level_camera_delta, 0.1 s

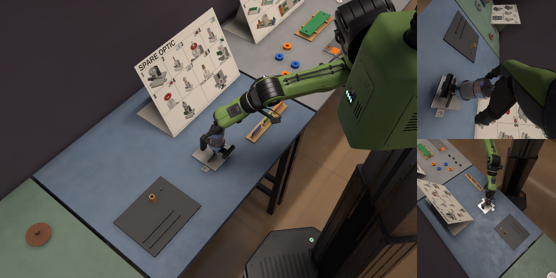R 42 991 813, -23 88 42, -88 0 -48, 55, tips 12 1 124, 25 102 125, 5 40 63, -10 38 59. Base. Camera 1157, 0 79 61, 100 0 0

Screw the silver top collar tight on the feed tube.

R497501497509485505499t500500500i501502499m500500502r500501500 B500500500
